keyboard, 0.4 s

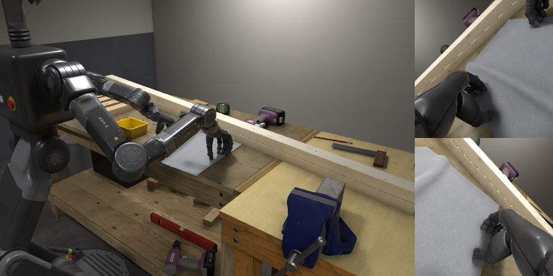R 29 566 1149, 0 100 0, 57 0 82, 44, tips 15 17 124, 21 76 125, 4 76 125, -13 77 122, -28 79 109. L -175 566 1288, 1 100 0, -80 1 -60, 43, tips 15 -18 124, 21 -76 125, 4 -76 125, -12 -77 122, -28 -79 109. Camera 1483, 0 40 92, 100 1 0

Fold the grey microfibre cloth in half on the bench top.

R> x10 thumb 0 4 0 index 0 -5 0 middle 0 -4 0 ring 0 -5 0 little 0 -5 0 L> x10 thumb 0 -5 0 index 0 5 0 middle 0 4 0 ring 0 4 0 little 0 5 0
